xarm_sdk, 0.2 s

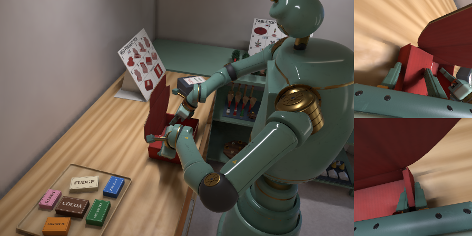R 504 -112 832, 53 -1 -85, -2 -100 0, 9. L 483 124 880, 45 -53 -72, 0 -81 59, 52. Base. Camera 255 945 1597, 18 -81 -56, -97 -25 5
right.set_servo_cartesian([503.7, -112.3, 831.7, 179.9, -32.3, -1.2])
right.set_gripper_position(72)
left.set_servo_cartesian([483.4, 124.2, 879.6, 140.9, -21.2, 16.4])
left.set_gripper_position(398)
base.move(0.0, 0.0, 0.0)

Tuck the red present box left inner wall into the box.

right.set_servo_cartesian([504.2, -111.8, 830.3, 180.0, -33.2, -1.3])
right.set_gripper_position(47)
left.set_servo_cartesian([489.6, 110.1, 873.4, 156.7, -24.9, 10.2])
left.set_gripper_position(337)
base.move(0.0, 0.1, 0.0)
